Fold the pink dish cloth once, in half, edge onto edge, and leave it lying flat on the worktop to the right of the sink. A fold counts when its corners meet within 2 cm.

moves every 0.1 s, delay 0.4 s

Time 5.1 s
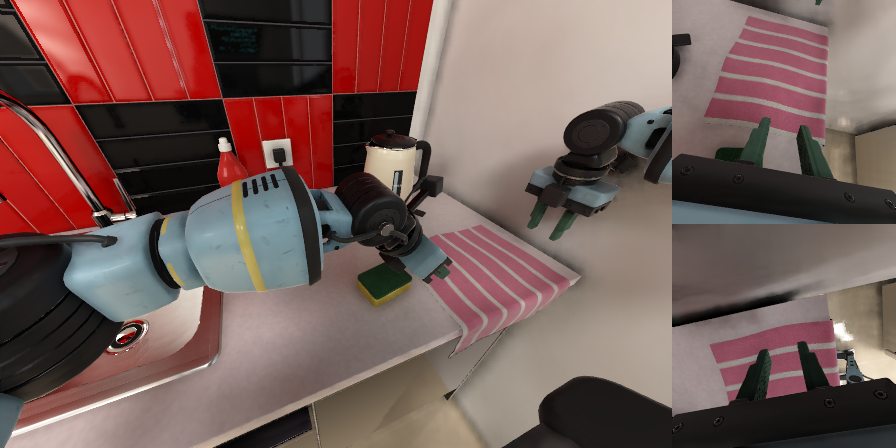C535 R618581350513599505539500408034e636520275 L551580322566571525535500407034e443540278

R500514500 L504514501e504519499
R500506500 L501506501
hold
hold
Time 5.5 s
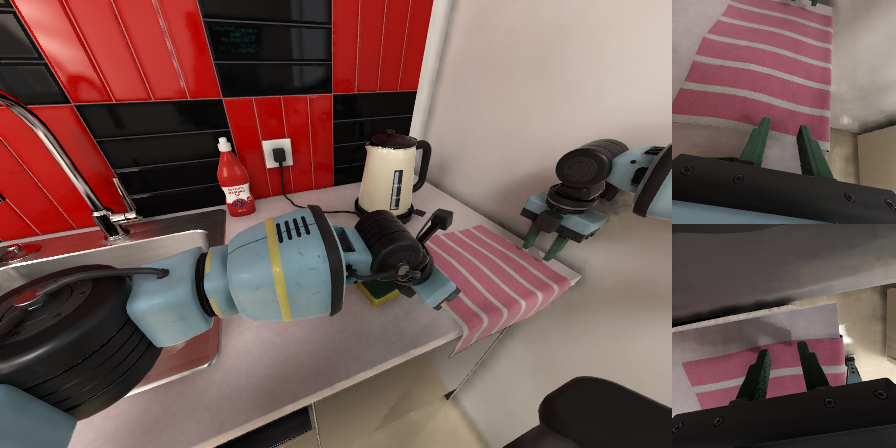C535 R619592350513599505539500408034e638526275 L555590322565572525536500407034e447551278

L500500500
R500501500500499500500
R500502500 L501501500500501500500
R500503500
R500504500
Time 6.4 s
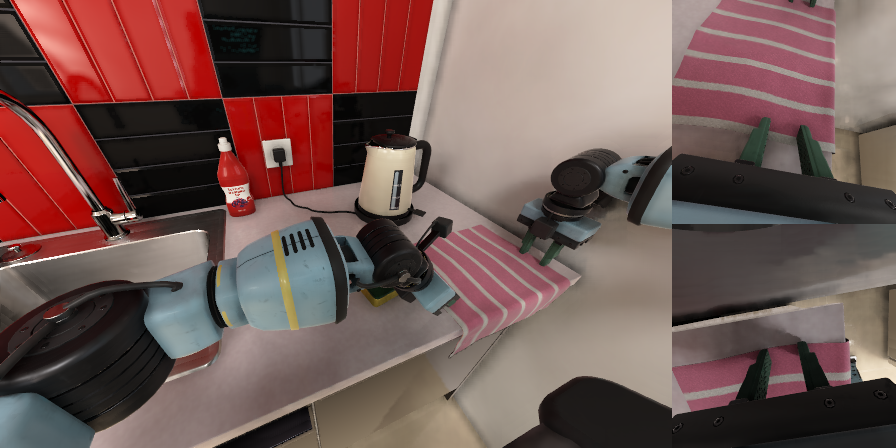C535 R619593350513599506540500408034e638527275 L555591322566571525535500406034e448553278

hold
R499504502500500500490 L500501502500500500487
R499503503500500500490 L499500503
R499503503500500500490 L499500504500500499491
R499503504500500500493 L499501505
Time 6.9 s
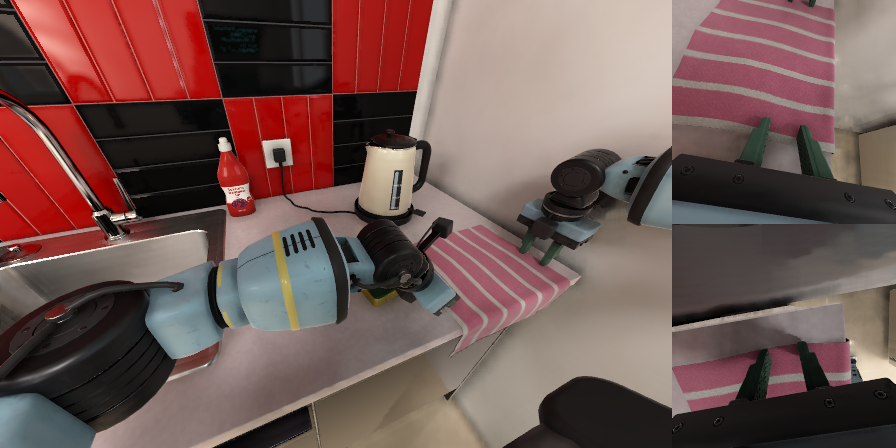C535 R619593350513599506540500408025e638527275 L555591322566571525535500406025e448553278

R499503504500500500494 L499501504500500500493
R499504504 L499501504
R499503503 L499501504
R499503503 L499501504
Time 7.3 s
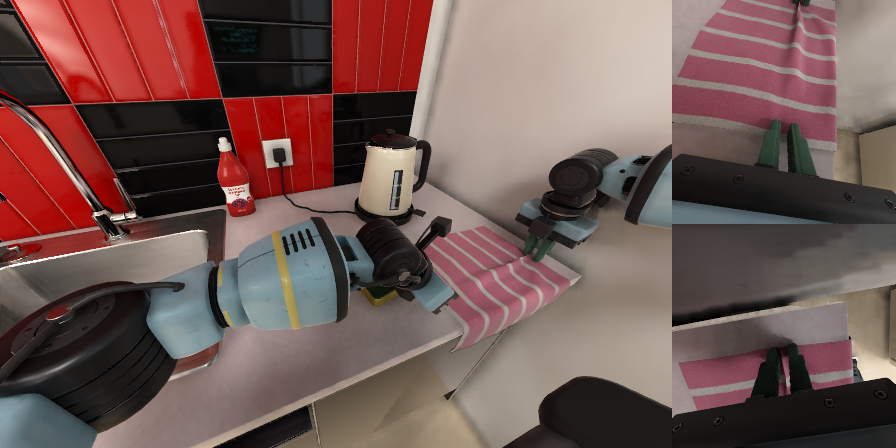C535 R619593351513599506540500408008e637527276 L555591324566571525535500406007e448554278

R499503504500500500495 L499502504
R499503503 L500502503
R500503502
hold
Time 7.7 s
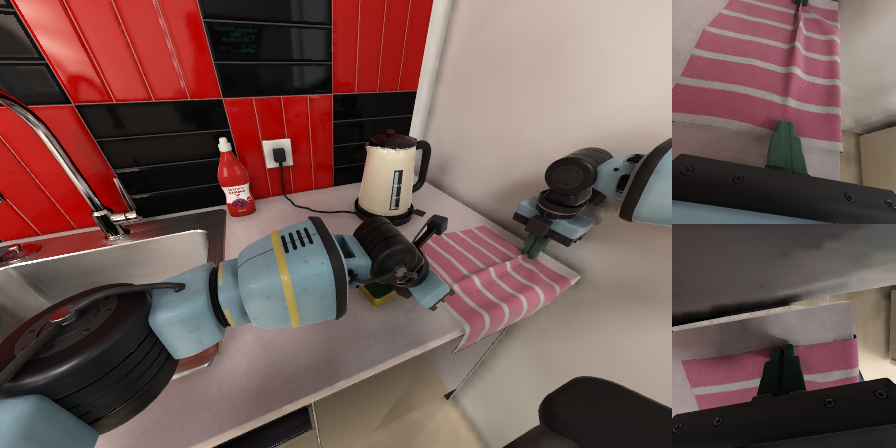C535 R618593353513599506540500409004e636526278 L555592325566571525535500406000e448554278

hold
hold
hold
hold
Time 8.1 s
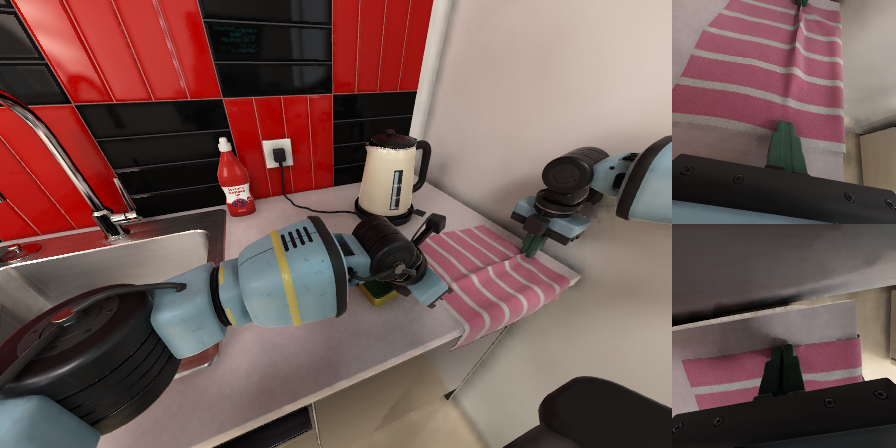C535 R618593354513599506540500409002e636526279 L554592326566571525535500406000e449554278

hold
hold
hold
hold
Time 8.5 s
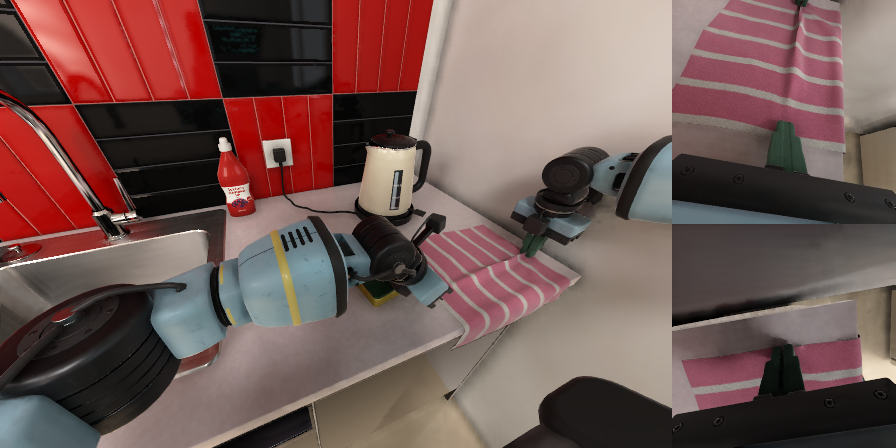C535 R618593354513599506540500409002e636526279 L555592326566571525535500406000e449554278

hold
L500501501
L500498501
L501494501500500500516
L502493499
L504496498500499499534e502503500
L504499497e504508500
L504502497500500500500e503509499
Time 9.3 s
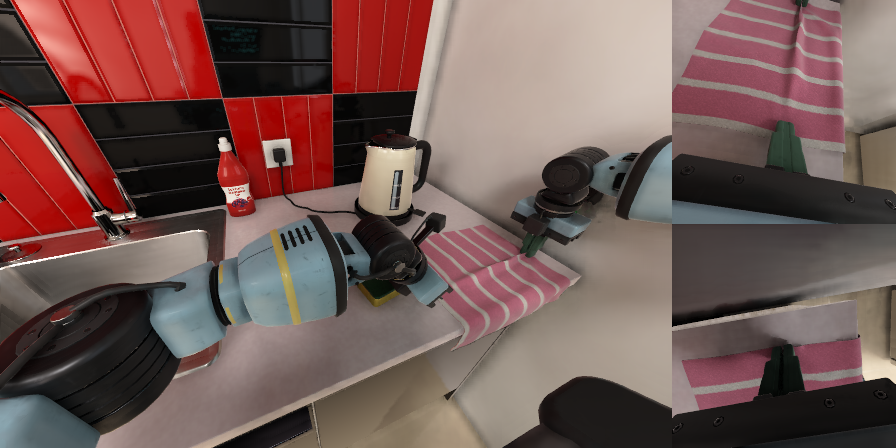C535 R618593354513599506540500409002e636526279 L554590326566571525535500406000e449553278

L502505499
L501506500
L500504501
hold
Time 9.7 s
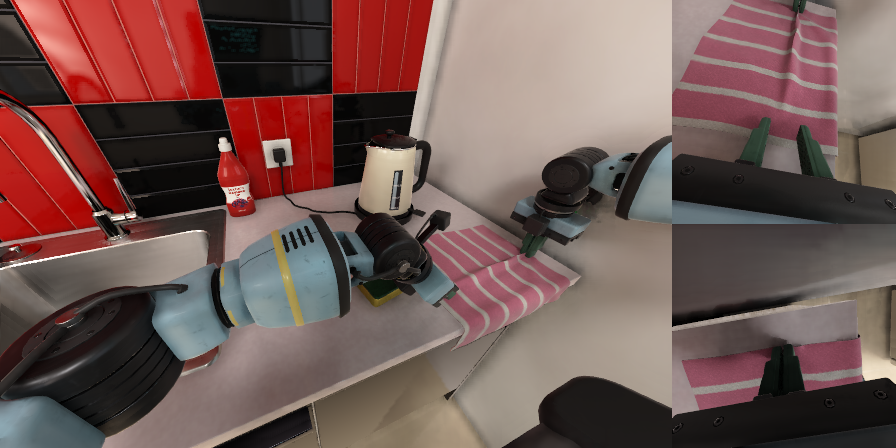C535 R618593354513599506540500409002e636526279 L556590325566570525535500407034e450556278

hold
hold
hold
L500501501
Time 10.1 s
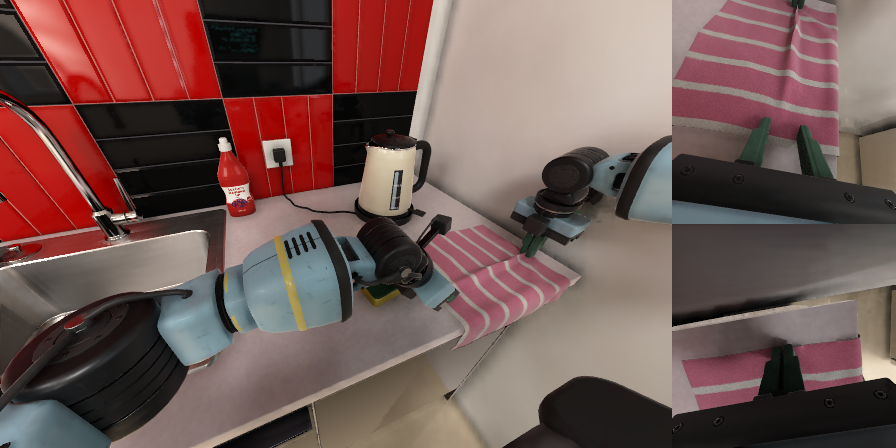C535 R618593354513599506540500409002e636526279 L556591325566570525535500406034e450557277

L500502501
L500503500
hold
L500503500
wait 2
L500504500
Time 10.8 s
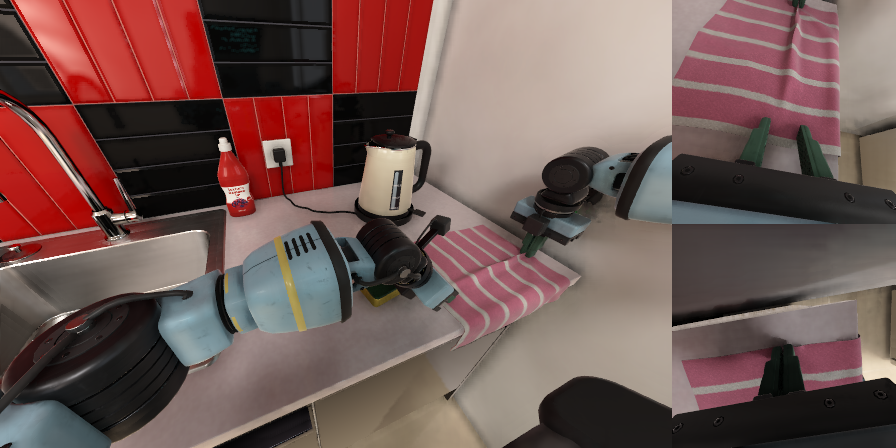C535 R618593354513599506540500409002e636526279 L556592325567570525535500407034e450557277

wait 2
L500504501499500501492
L500504502
L499504503500500501490
L499504504
L499504504500500501492
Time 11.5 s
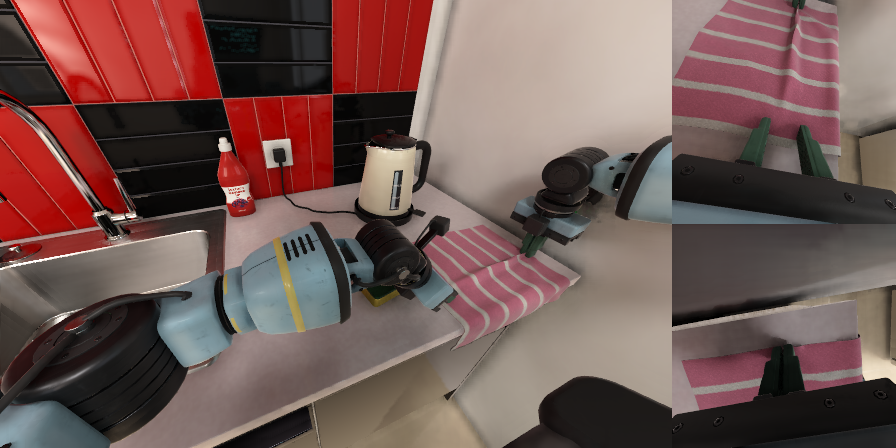C535 R618593354513599506540500409002e636526279 L556592325567570525535499406026e450557277

L499504504
L499504503500500501495
L498504504
L498504504499500501495
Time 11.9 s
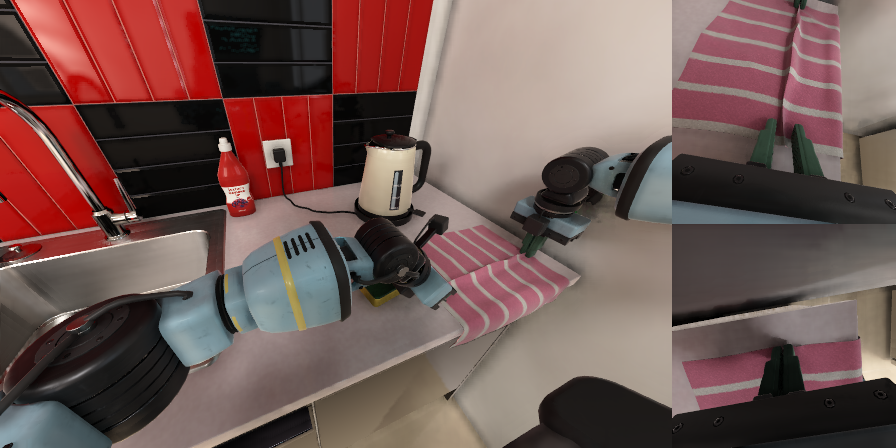C535 R618593354513599506540500409002e636526279 L556592326567570525535500406013e450557277

L498503504
L499504503
L499504504e503507499
hold
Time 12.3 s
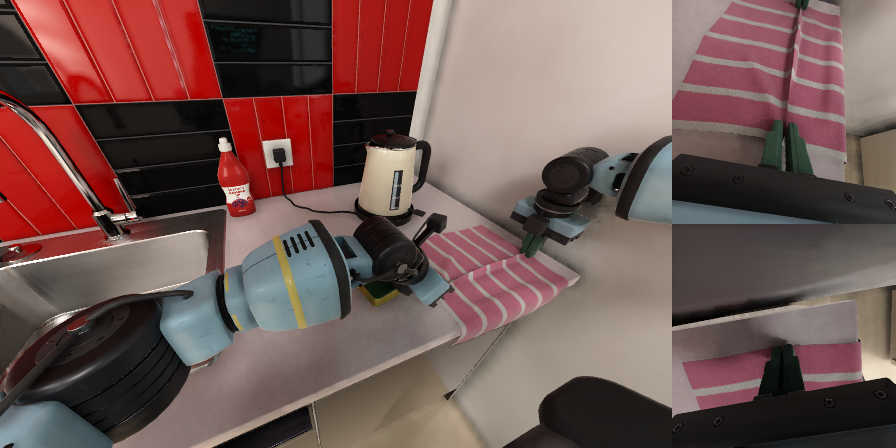C535 R618593354513599506540500409002e636526279 L555592327567570525535500406002e450557277

L499504502
hold
hold
hold
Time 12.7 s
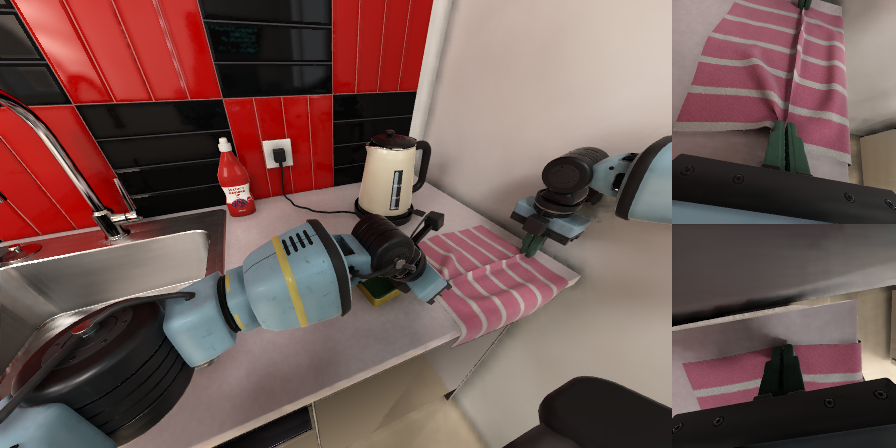C535 R618593354513599506540500409002e636526279 L555592328567570525535500406002e451559277

hold
R499495501 L498495502500500500500
R498485501499501500500 L496485503501500499500
R495472503 L494472504501500498500
R493464505500501500500 L492464505501500497500
R492460509500501501500 L490459508502501496500
R491461512 L489459512502501495500
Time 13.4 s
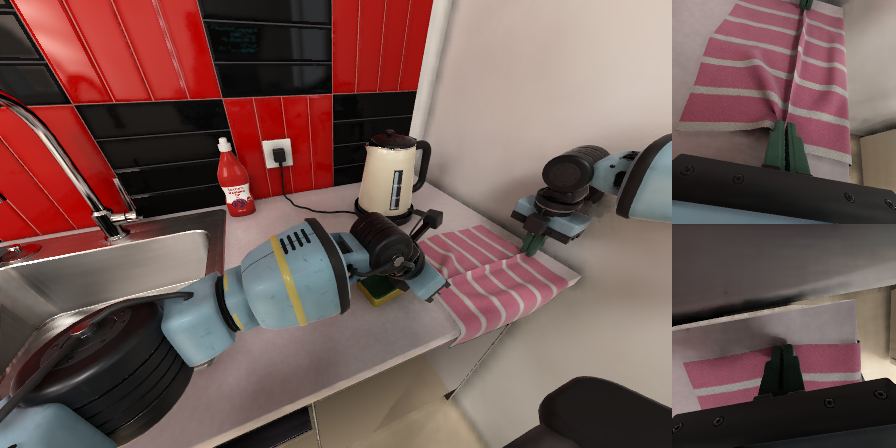C535 R617590354513599506540500408002e635524278 L554589329567570525535500406002e449558277

R489463517 L488462518502501494500
R488464521500501499500 L487464522502500493500
R487468525 L485467526503500492500
R486473529 L483471529504500491500
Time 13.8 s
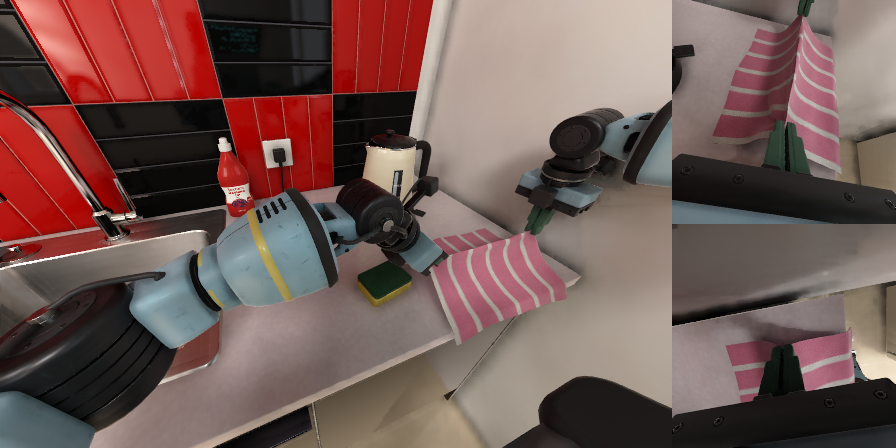C535 R614573357512599505539500408002e630515281 L550572332571565526534500406002e446552278

R485480531 L483479531504500490500
R486486530 L484485530504500490500
R489492524 L488491524503500491500
R492495517 L492495517502500494500
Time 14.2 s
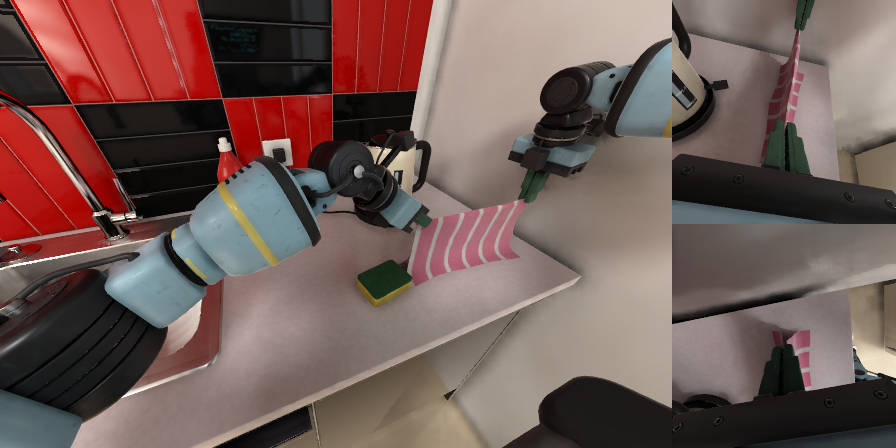C535 R607558370512599505538499408002e618506290 L542556345579554529534500406002e445549278

R497498509 L496497509502500497500
hold
R501500500
hold
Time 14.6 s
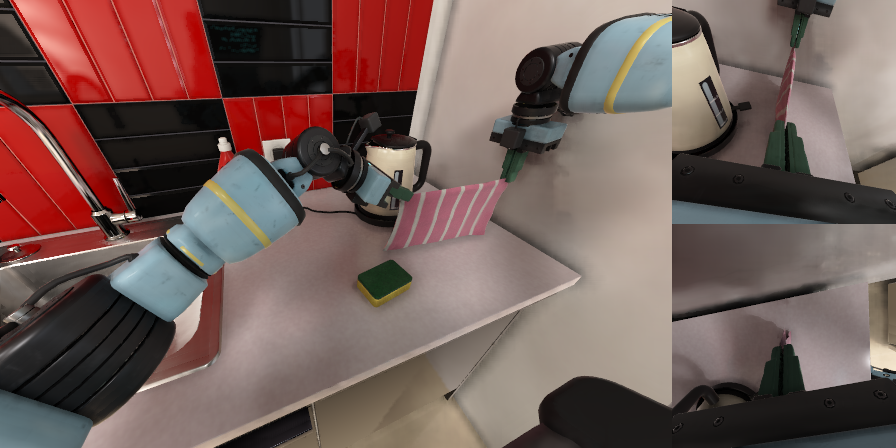C535 R602555379513599505538500408002e606505299 L538553355585543530534500406002e447551278

R500500500 L499501500
hold
hold
L499500500
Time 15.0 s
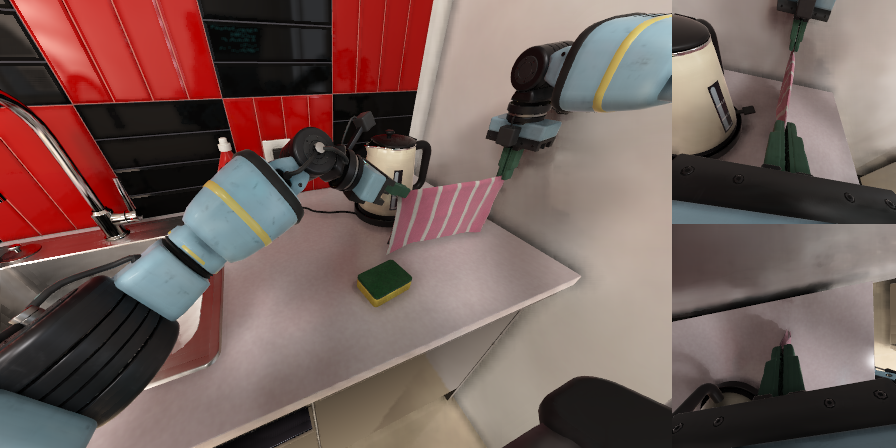C535 R602555379513599505538500408002e605505300 L538553355585543531534500406002e447551278

hold
hold
hold
hold
